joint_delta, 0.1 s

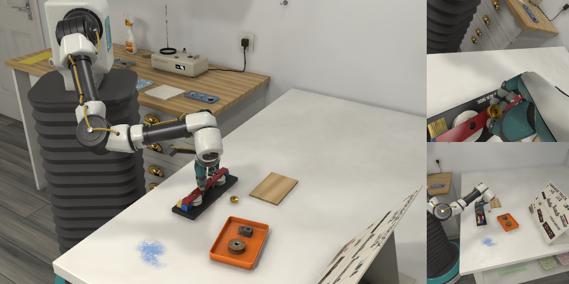R joints 13 45 89 83 -101 -84, 381 -387 62, -1 0 -100, -2 100 0, 18, tips 15 30 124, 24 64 125, 6 63 125, -10 40 64, -21 39 58. Torso joints 443. Base. Camera 364 -1542 825, 4 88 -47, 100 -4 1

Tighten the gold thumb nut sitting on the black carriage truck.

R458530535520582574485t501513496i499494498m500494498r500500497l501500497 B500500500
